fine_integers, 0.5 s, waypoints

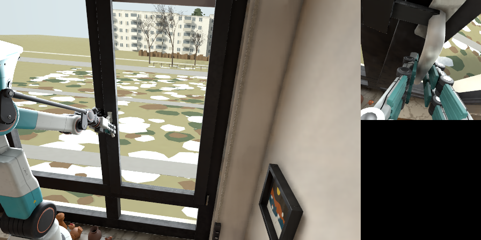R 493 388 1571, 67 41 -62, 68 -68 27, 17. Camera 65 -765 2145, 60 71 -38, 78 -62 6
49350,38780,157069,-24705,-12060,-13295,1719

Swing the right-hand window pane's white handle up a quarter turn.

51955,36206,159428,-25159,-17519,-18426,0
